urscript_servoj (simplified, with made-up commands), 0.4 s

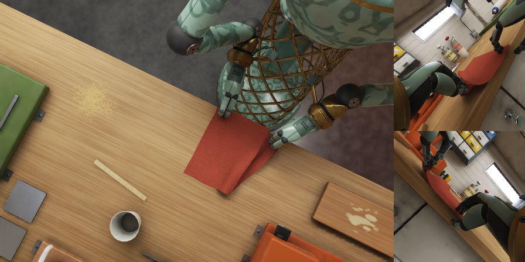R joints 54 18 28 113 -32 116 -41, 294 -93 -3, 57 6 -82, 81 8 57, 23, tips 13 29 104, 17 64 105, 3 65 105. L joints -5 35 126 124 -32 42 -126, 329 46 34, 42 -22 -88, -78 41 -47, 0, tips 15 -32 105, 16 -40 105, 4 -38 105. Torso joints 799. Camera 478 -83 936, -10 -6 -99, -44 90 -1
right: servoj([0.9496, 0.3096, 0.4833, 1.9762, -0.5638, 2.0176, -0.7080])
right: rq_move(183)
right: set_thumb([0.013, 0.029, 0.104])
right: set_index([0.017, 0.064, 0.105])
right: set_middle([0.003, 0.065, 0.105])
left: servoj([-0.0836, 0.6114, 2.2047, 2.1729, -0.5602, 0.7368, -2.2056])
left: rq_move(255)
left: set_thumb([0.015, -0.032, 0.105])
left: set_index([0.016, -0.040, 0.105])
left: set_middle([0.004, -0.038, 0.105])
set_torso([0.799])

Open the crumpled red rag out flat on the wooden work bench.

right: servoj([0.9520, 0.3117, 0.4848, 1.9729, -0.5558, 2.0050, -0.7066])
right: rq_move(207)
right: set_thumb([0.013, 0.036, 0.104])
right: set_index([0.017, 0.063, 0.105])
right: set_middle([0.003, 0.065, 0.106])
left: servoj([-0.0832, 0.6113, 2.2048, 2.1734, -0.5594, 0.7374, -2.2058])
left: set_thumb([0.014, -0.049, 0.099])
left: set_index([0.016, -0.030, 0.100])
left: set_middle([0.004, -0.033, 0.102])
